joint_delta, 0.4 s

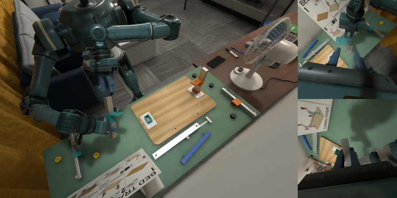R joints 56 38 -42 89 -97 93 85, 520 -168 121, 4 47 -88, -72 -60 -35, 17. L joints 97 8 -79 112 -118 87 44, 414 -104 259, 57 -32 -76, -76 -56 -33, 43. Torso joints 355. Base. Camera 808 -127 697, -48 27 -83, 54 84 -4

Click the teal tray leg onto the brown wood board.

R501493507490525513538483
